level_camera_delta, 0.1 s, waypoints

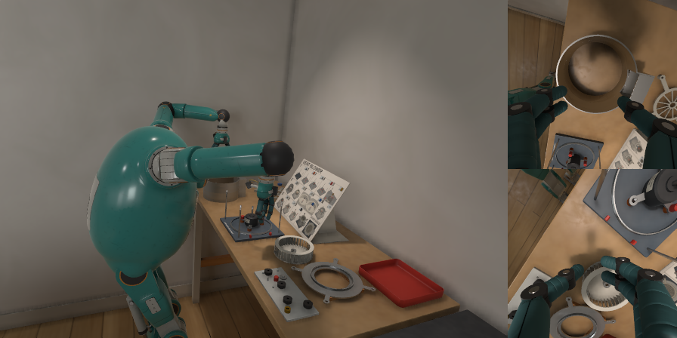R 74 477 1103, 2 100 6, 44 -6 90, 22, tips 0 -20 146, 12 19 146, -12 19 146. L -150 398 1666, 0 100 1, 83 -1 56, 68, tips 0 43 145, 12 -42 147, -12 -42 147. Base. Camera 615, 2 25 97, 100 -8 0

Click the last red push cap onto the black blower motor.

R506512440498515501501t500500500i500500500m500500500 L500500500500500500501t500500500i500500500m500499500 B500500500
